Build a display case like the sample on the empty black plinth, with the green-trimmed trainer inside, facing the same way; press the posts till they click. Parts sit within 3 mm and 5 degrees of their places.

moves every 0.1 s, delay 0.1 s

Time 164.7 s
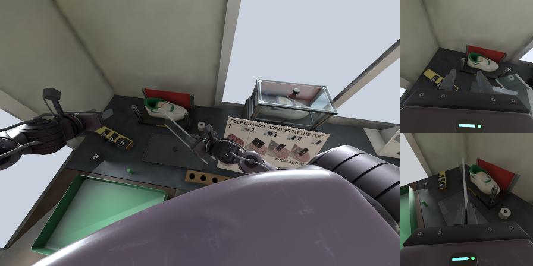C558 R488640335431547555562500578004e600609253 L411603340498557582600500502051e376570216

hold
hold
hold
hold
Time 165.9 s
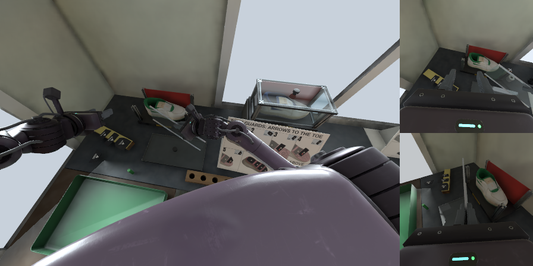C558 R472634348428555541549499587004e585617277 L411604340499557582600500502051e377570215

R465483531497489494500
R465483531497488494500e448480555
R465483531498488494500e448473549
R468483528498490495500
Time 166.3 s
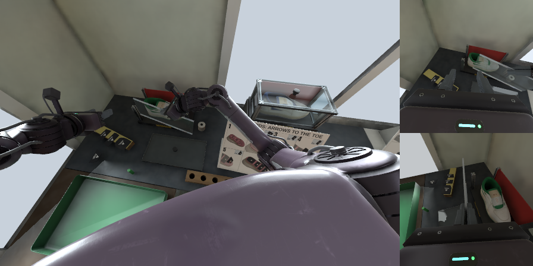C558 R456628362427564526532499595004e563612303 L411604340498557582600500502051e377570215

R472484525498491496500
R480488518499493497500
R488491512500496498500
R495494506500498499500
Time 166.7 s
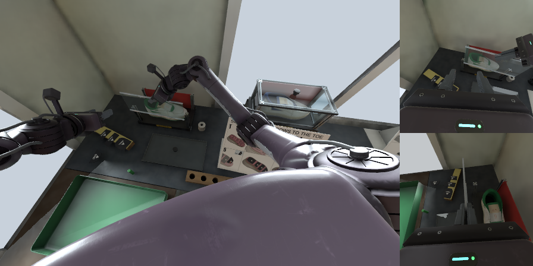C558 R443623373429570513518500598004e547599317 L412604339499557582600500502051e377570214

R499496503500499499500
hold
R501498500
hold
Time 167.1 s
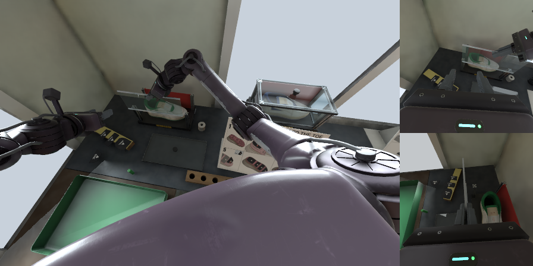C558 R441621375431571511516500599004e543595320 L412604339499557582600500502051e377570214

hold
hold
hold
R502499499
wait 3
R505499507500500502500
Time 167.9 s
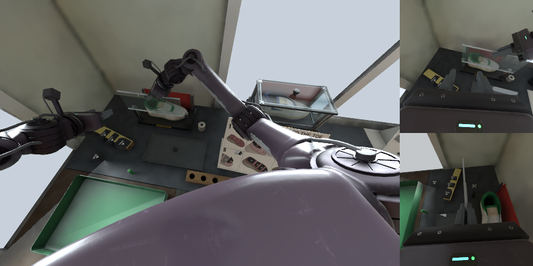C558 R441621375431571512516500599004e543595320 L412604339499557582600500502051e377570214

R508501516
R509502521500500502500
R508502519501500503500
R507503513
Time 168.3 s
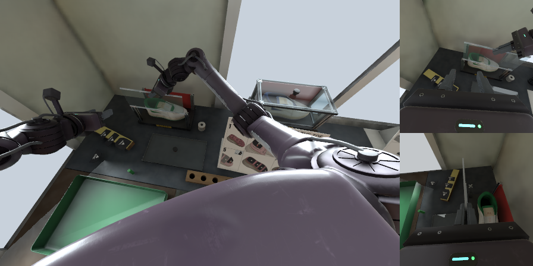C558 R443622382429569511516500599004e543592322 L412604339499557582600500502051e377570214

R505504507
R503504502
R502502499
hold
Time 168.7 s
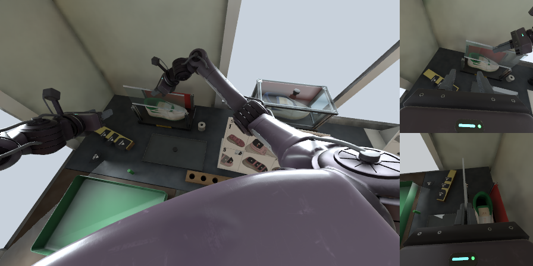C558 R444625386428568512516500599004e543591322 L412604339499557582600500502051e377570214

R502499499
hold
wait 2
R501499499
R501501500500499501500
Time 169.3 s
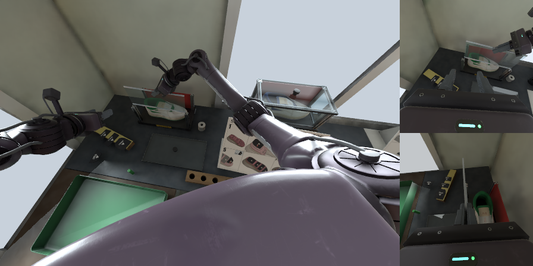C558 R444625386428568512516500599004e544592322 L411604339499557582600500502051e377570214

R502503500
R502503499500500500500
R502503499
R502503498
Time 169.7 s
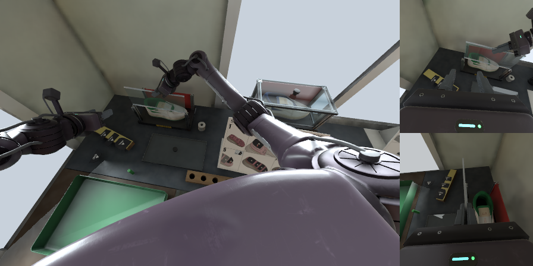C558 R444627386427568511515500599004e543591322 L411604339499557582600500502051e377570214

R503503498
R502499499
R501498500
hold
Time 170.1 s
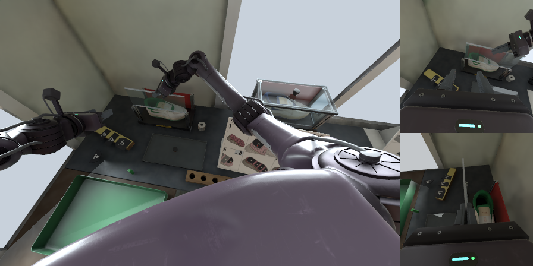C558 R444627387428569511515500599004e543591323 L412604339499557582600500502051e377570215

hold
hold
hold
hold
R501498498
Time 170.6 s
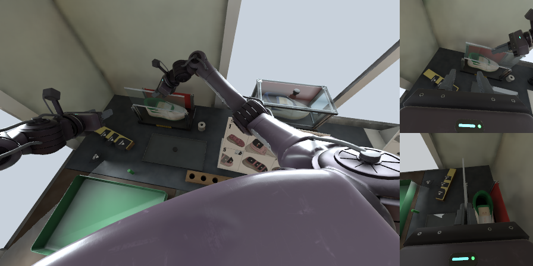C558 R444627387428568511516500599004e543591323 L411604339499557582600500502051e377570214

hold
R501498497
hold
hold
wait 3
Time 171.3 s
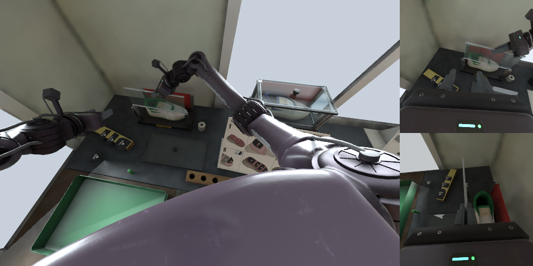C558 R444627386428568511516500599004e543592322 L411604339499557582600500502051e377570214

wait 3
R503500498
R504501498
R504502498
R503503499
R503503499
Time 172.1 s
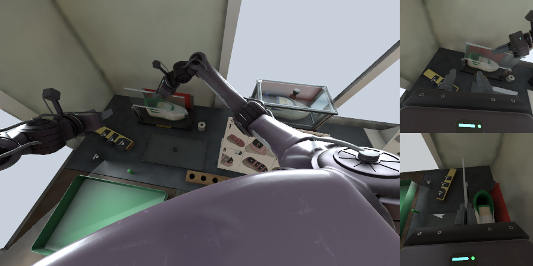C558 R444628386428568511516500599004e544592322 L411604339499557582600500502051e377570214

R502503498
R502504498
R502504499
R502503499
